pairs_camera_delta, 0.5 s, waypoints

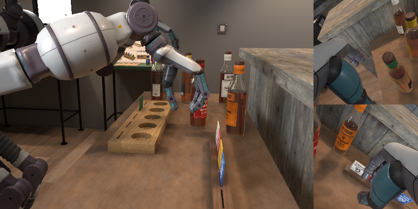R 76 -1 803, 1 97 25, 100 1 -8, 30, tips 22 33 153, 30 83 154, 5 83 155. L 30 -290 1509, 0 97 25, -100 0 1, 119, tips 21 14 152, 30 -130 154, 6 -130 154. Camera 335, 0 -97 -25

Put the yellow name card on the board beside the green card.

R: position x=+65 y=+48 z=-127 rotation rx=+0.1 ry=-0.1 rz=+0.6 thumb thumb_x=+0 thumb_y=+0 thumb_z=+0 index index_x=+0 index_y=+0 index_z=+0 middle middle_x=+0 middle_y=+0 middle_z=+0 | L: position x=+0 y=+0 z=+0
